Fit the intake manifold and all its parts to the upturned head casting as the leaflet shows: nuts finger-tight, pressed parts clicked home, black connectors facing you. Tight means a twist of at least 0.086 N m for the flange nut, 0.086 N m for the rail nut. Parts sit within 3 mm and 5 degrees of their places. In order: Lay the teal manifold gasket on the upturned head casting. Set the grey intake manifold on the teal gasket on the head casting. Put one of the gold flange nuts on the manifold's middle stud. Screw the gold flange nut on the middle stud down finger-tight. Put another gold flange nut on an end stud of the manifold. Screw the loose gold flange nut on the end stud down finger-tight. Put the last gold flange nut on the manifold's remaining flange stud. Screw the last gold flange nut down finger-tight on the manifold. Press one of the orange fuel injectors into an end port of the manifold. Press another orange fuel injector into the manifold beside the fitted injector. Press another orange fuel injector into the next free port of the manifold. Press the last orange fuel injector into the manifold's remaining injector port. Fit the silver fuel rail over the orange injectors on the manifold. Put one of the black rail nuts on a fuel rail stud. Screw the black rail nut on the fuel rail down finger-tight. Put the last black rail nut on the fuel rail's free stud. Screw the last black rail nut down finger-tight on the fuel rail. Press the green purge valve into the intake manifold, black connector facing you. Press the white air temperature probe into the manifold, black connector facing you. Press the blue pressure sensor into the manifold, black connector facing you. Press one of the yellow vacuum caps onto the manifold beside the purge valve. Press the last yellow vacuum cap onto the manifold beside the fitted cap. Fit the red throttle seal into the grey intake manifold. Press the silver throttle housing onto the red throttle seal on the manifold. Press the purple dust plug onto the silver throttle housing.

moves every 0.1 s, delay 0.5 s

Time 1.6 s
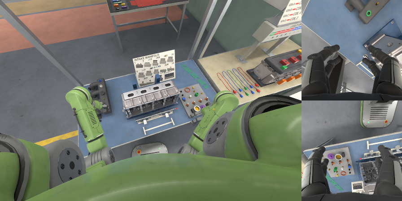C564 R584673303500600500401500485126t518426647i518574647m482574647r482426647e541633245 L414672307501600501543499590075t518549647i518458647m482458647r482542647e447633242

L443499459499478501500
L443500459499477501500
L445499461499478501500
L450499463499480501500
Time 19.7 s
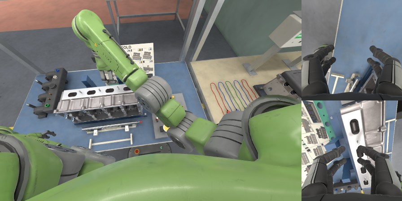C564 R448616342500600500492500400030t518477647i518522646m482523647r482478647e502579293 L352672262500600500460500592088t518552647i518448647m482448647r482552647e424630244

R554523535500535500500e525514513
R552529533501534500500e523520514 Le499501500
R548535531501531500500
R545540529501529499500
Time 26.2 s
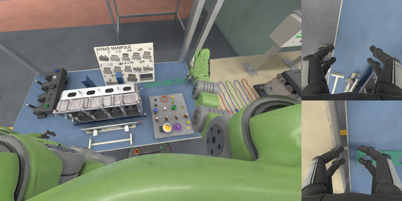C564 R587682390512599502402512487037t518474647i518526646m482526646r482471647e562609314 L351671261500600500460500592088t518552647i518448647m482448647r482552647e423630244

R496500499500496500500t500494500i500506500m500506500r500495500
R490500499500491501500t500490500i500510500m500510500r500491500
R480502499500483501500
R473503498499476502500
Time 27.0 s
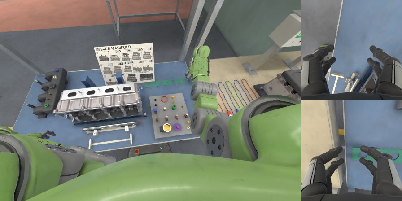C564 R583678390511599502403512481047t518468647i518531646m482531647r482469646e560609313 L351671262500600500460500592088t518552647i518448647m482448647r482552647e423630244

R461504499498465503500
R462504499498464502500
R462504499497464501500
R462504499497465501500
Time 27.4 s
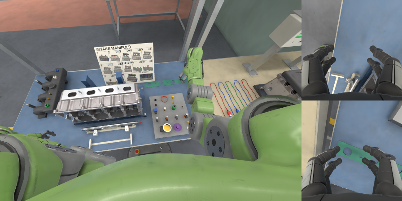C564 R570680390507600505419509443056t518464647i518536646m482536646r482464646e555611311 L351672262500600500460500592088t518552647i518448647m482448647r482552647e423630244

R465503500498468501500
R471502500498473501500
R480502499499481501500
R488501499500488500500
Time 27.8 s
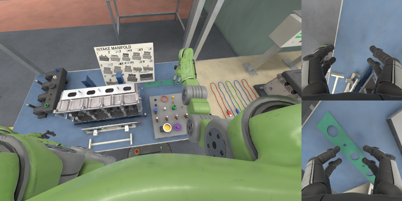C564 R554682390502600504458504409056t518464647i518536646m482536646r482464646e549611311 L351672262500600500460500592088t518552647i518448647m482448647r482552647e423630244

R495500499500495500500
R498499499500498500500
hold
hold
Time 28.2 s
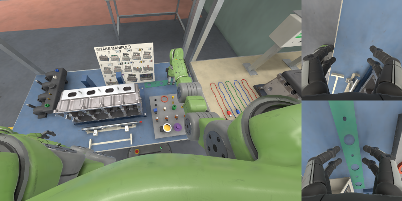C564 R539684390500600500503500400056t518464647i518536646m482536646r482464646e543609313 L351672262500600500460500592088t518552647i518448647m482448647r482552647e423630244

hold
hold
hold
hold
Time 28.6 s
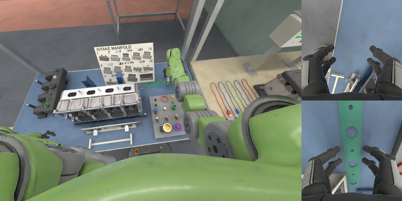C564 R535684390500600500514500401056t518464647i518536646m482536646r482464646e542608314 L351672262500600500460500592088t518552647i518448647m482448647r482552647e423630244

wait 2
R501502499
R501504498
R501509498
R501512499
R500511499500500501500
R500508499
R501504499
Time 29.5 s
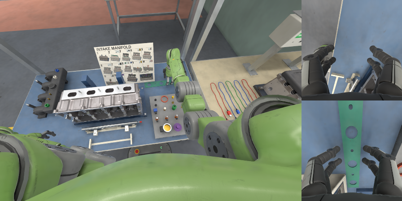C564 R535685390500600500514500401056t518464647i518536646m482536646r482464646e542609314 L351672262500600500460500592088t518552647i518448647m482448647r482552647e423630244

hold
hold
hold
R500502499
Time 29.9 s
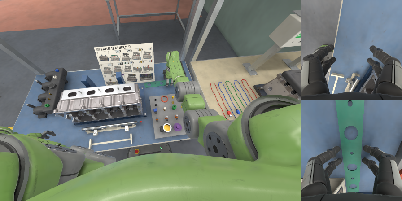C564 R535689389500600500514500401056t518464647i518536646m482536646r482464646e542609314 L351672261500600500460500592088t518552647i518448647m482448647r482552647e423630244

R500503499t500503500i500497500m500497500r500502500
R501503498t500508500i500491500m500491500r500508500
Rt500512500i500488500m500488500r500512500
Rt500507500i500488500m500488500
Rt500505499i500495499m500495499r500505499
Rt500509498i500489498m500489498r500510498
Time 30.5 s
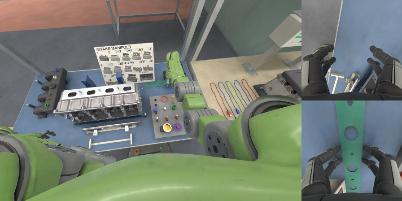C564 R535690390500600500515500401056t518464647i518536646m482536646r482465646e542609315 L351672262500600500460500592088t518552647i518448647m482448647r482552647e423630244

Rt500509498i500488497m500488497r500511497
Ri500487497m500487497r500513497
Rt500508497i500485496m500485496r500514496
Rt500509497i500484496m500484496r500515496
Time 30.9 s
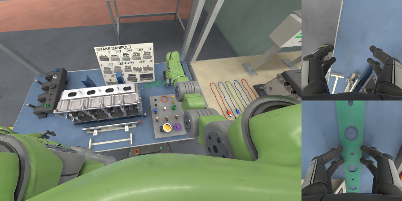C564 R535690390500600500515500401041t518473647i518529647m482529647r482473646e542609315 L351672262500600500460500592088t518552647i518448647m482448647r482552647e423630244

Rt500510497i500483495m500482495r500517495
Rt500511497i500481495m500481495r500518495
R500500498t500512496i500480494m500480494r500519494
R500495498t500513496i500479494m500478494r500521494
R500484498t500514495i500477493m500477493r500522493
R499472499t500515495i500476492m500476492r500524492
R495464496t500516494i500475491m500475491r500525491
R490460493
R485456491
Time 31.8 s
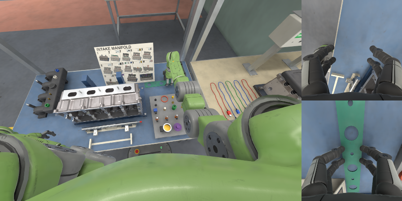C564 R535690390500600500514500401036t518476646i518528646m482528646r482473646e542609315 L351672262500600500460500592088t518552647i518448647m482448647r482552647e423630244

R482454490
R481453490
R480453489
R479453489
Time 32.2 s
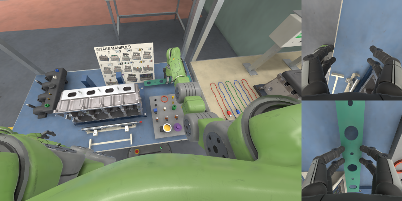C564 R534680389500600500515500401036t518476646i518528646m482528647r482473646e541608312 L351672261500600500460500592088t518552647i518448647m482448647r482552647e423630243

R480453488
R480453489
R480452489
R480452489
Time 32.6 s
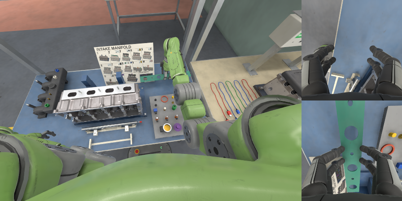C564 R527661385500600501514501401036t518476646i518528646m482528647r482473646e539604308 L351672262500600500460500592088t518552647i518448647m482448647r482552647e423630244

R479453488
R477458487
R474463485
R469474483
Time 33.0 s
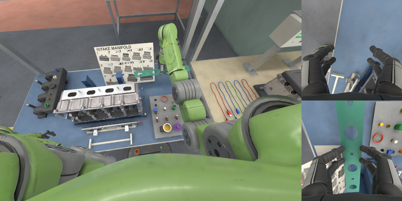C564 R518642381500600501514501401036t518476646i518528646m482528647r482473646e535595306 L351672262500600500460500592088t518552647i518448647m482448647r482552647e423630244

R463484480
R458493477
R456497476
R456499475500501500500
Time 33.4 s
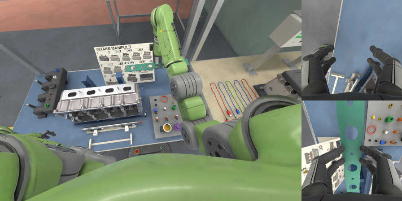C564 R509623376500600501514501401036t518476646i518528646m482528647r482473646e531584305 L351672262500600500460500592088t518552647i518448647m482448647r482552647e423630244

R456499476
R455500475
R455499476
R455499475
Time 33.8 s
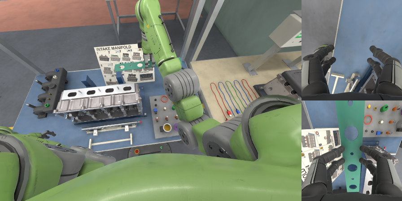C564 R494616368500600500514500401036t518476646i518528646m482528647r482473646e524579302 L351672262500600500460500592088t518552647i518448647m482448647r482552647e423630244

R455499475
R456499475
R456499476
R456499476
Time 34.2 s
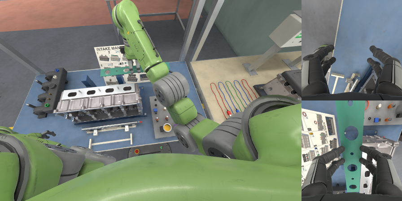C564 R474616358501600500513500401036t518476646i518528646m482528647r482473646e515579298 L351672262500600500460500592088t518552647i518448647m482448647r482552647e424630244

R456500476e473495495
R457502476500500501500e474493494
R460505478e475496495
R469507482
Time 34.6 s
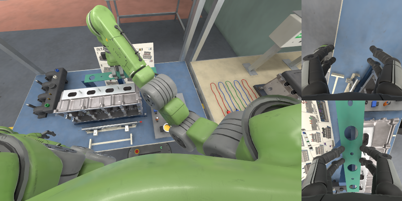C564 R455616348501600500513500401036t518476646i518528646m482528647r482473646e505580296 L352672262500600500460500592088t518552647i518448647m482448647r482552647e424630244

R478507487
R488506492
R495504496
hold
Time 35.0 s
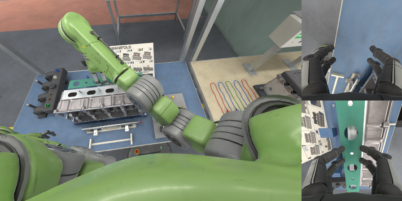C564 R434617337501600500513499401036t518476646i518528646m482528647r482473646e491577293 L352672262500600500460500592088t518552647i518448647m482448647r482552647e424630244

R500500499
hold
hold
hold
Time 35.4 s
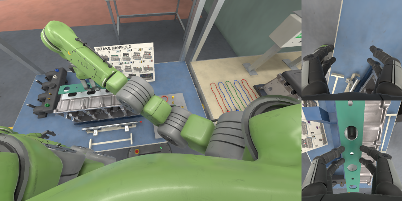C564 R426620333501600500513500401036t518476646i518528646m482528647r482473646e487578292 L352672262500600500460500592088t518552647i518448647m482448647r482552647e424630244

hold
hold
hold
R503499499
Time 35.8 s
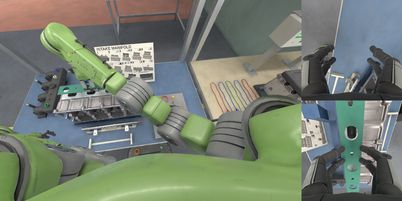C564 R425620332500600500513500401036t518476646i518528646m482528647r482473646e487579292 L352672262500600500460500592088t518552647i518448647m482448647r482552647e424630244

hold
hold
hold
hold
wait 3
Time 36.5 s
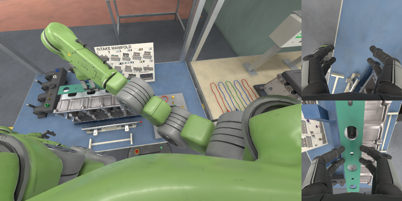C564 R425620333500600500513500401036t518476646i518528646m482528647r482473646e487579292 L352672262500600500460500592088t518552647i518448647m482448647r482552647e424630244

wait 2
R502501498
R502505498500500501500
R502508498
R502509499
R501510499
R501509499
R501505499
R502502499
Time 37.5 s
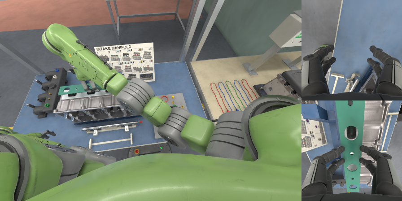C564 R425622332499600500513500401036t518476646i518528646m482528647r482473646e488581291 L352672262500600500460500592088t518552647i518448647m482448647r482552647e424630244

hold
hold
hold
R501502499
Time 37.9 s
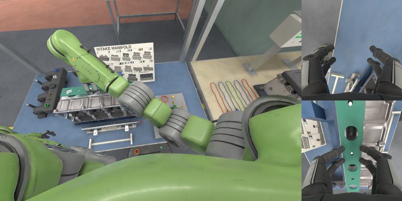C564 R425626332499600500513500401036t518476646i518528646m482528647r482473646e488584291 L352671262500600500460500592088t518552647i518448647m482448647r482552647e424630244

R501505499
R501509499
R501510499
R502509499
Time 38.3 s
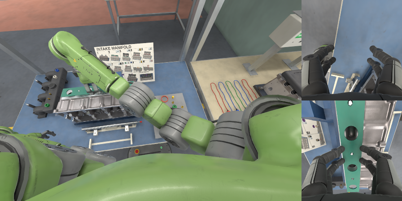C564 R425627332499600500513500401036t518476646i518528646m482528647r482473646e488584291 L352671262500600500460500592088t518552647i518448647m482448647r482552647e424630244

R502507499
Rt500510496i500482494m500481494r500518494
R501500499t500499499i500495498m500495498r500504498
Rt500492501i500505500m500504500r500495500
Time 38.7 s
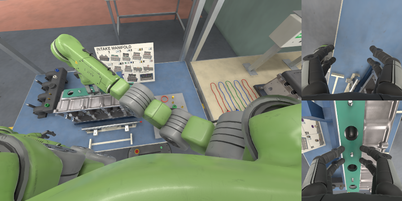C564 R425630332500600500513500401036t518476646i518528646m482528647r482473646e488586291 L352671262500600500460500592088t518552647i518448647m482448647r482552647e424630244

Rt500491501i500507500m500507500r500494500
Rr500493501
Rm500504500r500496500
Ri500501500m500501500r500499500
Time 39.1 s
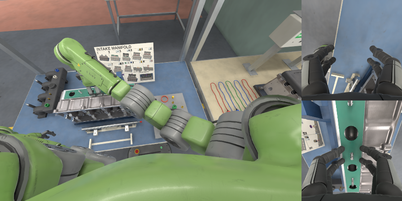C564 R425632332499600500513500401037t518475646i518527646m482527647r482472646e488588291 L352671262500600500460500592088t518552647i518448647m482448647r482552647e424630244

hold
hold
R501497499e499498500 L501497499e499498500
R501491499e499492500 L501491499e499492500
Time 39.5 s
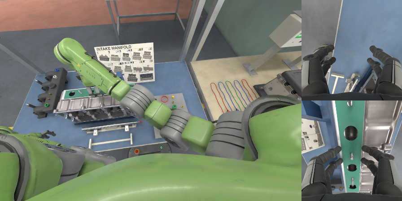C564 R425632332499600500513500401051t518467647i518533646m482533646r482467647e488588291 L352672262500600500460500592088t518552647i518448647m482448647r482552647e424630244

R502483499e499484500 L501483499e498486500
R502477499e499479500 L501477499e498481501
R502477499e499478500 L501476500e498480501
R501477499e499479500 L501477499e499479501
R501479499e499479500 L501479499e499479500
R501478499e499479500 L501479499e499479500
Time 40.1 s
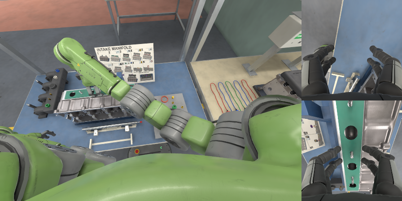C564 R425632332499600500513500401052t518466647i518534646m482534646r482466646e488589291 L352671262500600500460500592088t518552647i518448647m482448647r482552647e424630244

R501479499e499479500 L501479500e499480500
R502482499e499481500 L501481499e500481500
R502488499e500486500 L502488499e501485500
Le501493500
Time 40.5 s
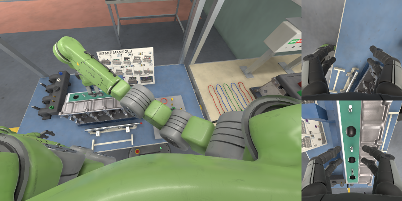C564 R425631332499600500513500401052t518466647i518534646m482534646r482466646e488589291 L352670262500600500460500592088t518552647i518448647m482448647r482552647e424631244

hold
R501500499
hold
hold
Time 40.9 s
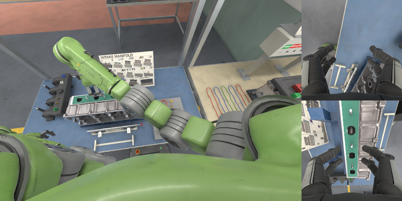C564 R425632332499600500513500401052t518466647i518534646m482534646r482466646e488589291 L352671262500600500460500592088t518552647i518448647m482448647r482552647e424631244

R502493498 L501489499
R503488499 L501480499
R510484502501500500500 L501475500
R519484506501500500500t500503500i500498500m500497500r500503500 L501478499
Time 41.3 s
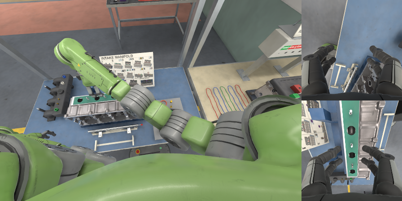C564 R425632332499600500513500401052t518466647i518534646m482534646r482466646e488588291 L352672262500600500460500592088t518552647i518448647m482448647r482552647e424630244

R533489512502500501500t500509500i500492500m500492500r500508500 L501485499
R546496516502500501500t500512500i500489500m500488500r500512500e531505499
R556504518503500501500t500513500i500489500m500488500r500512500e538509496 Le499499500
R561507519503500500500t500512500i500489500m500488500r500512500 L501498500
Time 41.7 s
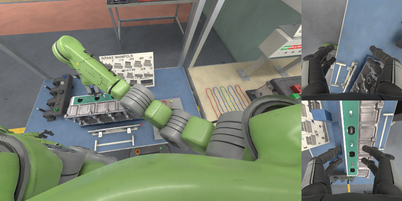C564 R426629332499600500513500401052t518466647i518534646m482534646r482466646e488587291 L352667262500600500460500592088t518552647i518448647m482448647r482552646e424628244

R563511518502500500500t500506500i500490500m500495500r500505500
R563510518502500500500t500504500i500496500m500495500r500505500
R563510516502500500500t500501500i500499500m500499500r500501500
R563510514t500506498i500495498m500493498r500507498
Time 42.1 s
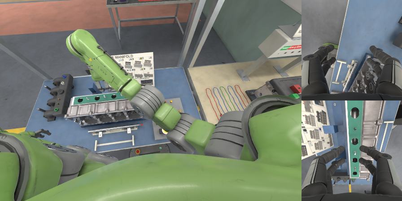C564 R440627338497600503513503401033t518476647i518526646m482525647r482475647e497589291 L352663262500600500460500592088t518552647i518448647m482448647r482552646e423625244

R563510512501500499500t500501500i500498500m500498500r500502500
R563510512t500503499i500496499m500496499r500504499e529514492
R564510510501500499500t500497501i500500501m500501501r500499501e526518493 Le500497500
R564510509
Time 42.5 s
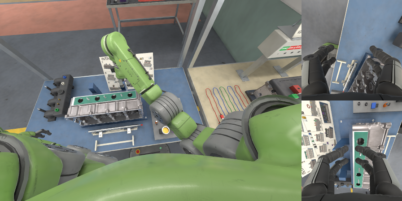C564 R465631346496600507513508401015t518485647i518516646m482517647r482483647e514595288 L351663262500600500460500592088t518552647i518448647m482448647r482552646e422625244

R564510507e523512492
R564510505e522511492
R564510504
R564510503 L501499499
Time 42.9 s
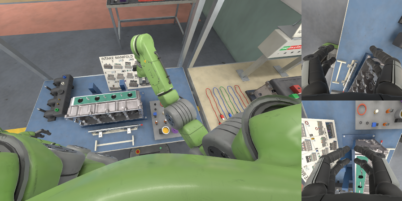C564 R491635352495600509513509401009t518489646i518513646m482513646r482487646e528600284 L351662262500600500460500592088t518552647i518448647m482448647r482552646e422625244

R565510501e518508496 Le500499500
R565510499499500498500e517506497
R564510497498500498500e516502498
R564510496e516499499
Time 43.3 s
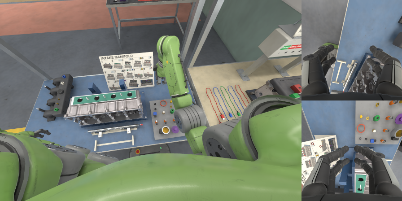C564 R517638355495599509513510401012t518486647i518514646m482514647r482486647e538606281 L351662262500600500460500592088t518552647i518448647m482448647r482552646e422623244

R564510495498501498500e516499500
R565510493498501498500e517499504
R565510492497500498500
R564510491497500498500
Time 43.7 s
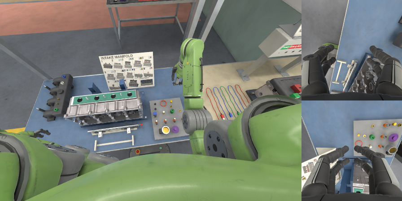C564 R544642355496600508513509401012t518486647i518514646m482514647r482486647e546608279 L351661262500600500460500592088t518552647i518448647m482448647r482552646e422623244

R559509490497500498500
R552507490498500498500
R539505492498500498500
R525503494
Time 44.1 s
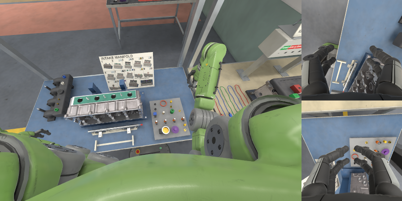C564 R570647353497600505513505401012t518486647i518514646m482514647r482486647e553608279 L351662262500600500460500592088t518552647i518448647m482448647r482552646e422623244

R512502496
hold
hold
hold
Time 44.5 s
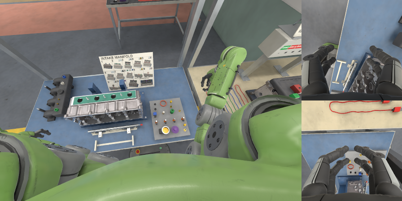C564 R593651349499600501513501401012t518486647i518514646m482514647r482486647e560607281 L351662262500600500460500592088t518552647i518448647m482448647r482552646e422623244

hold
hold
R500500500 L501499498
R499500500
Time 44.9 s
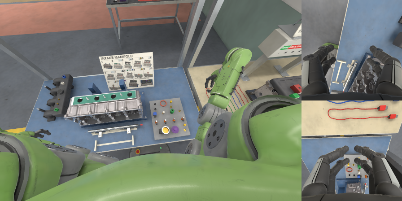C564 R598651348500600500513500401012t518486647i518514646m482514647r482486647e563607282 L351662262500600500460500592088t518552647i518448647m482448647r482552646e422623244

hold
R500499499
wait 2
B499504499
B498511497
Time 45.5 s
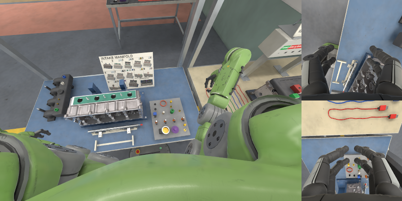C564 R598651348500600500513500401012t518486647i518514646m482514647r482486647e563607282 L351662262500600500460500592088t518552647i518448647m482448647r482552646e422623244

B497520495
B496528493
B495535491
B494542490
B493548488
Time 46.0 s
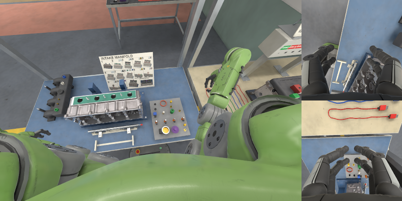C564 R597652348500600500513500401012t518486647i518514646m482514647r482486647e561607282 L351661261500600500460500592088t518552647i518448647m482448647r482552646e420623244

B493554486
B492558485
B492561485
B491564484
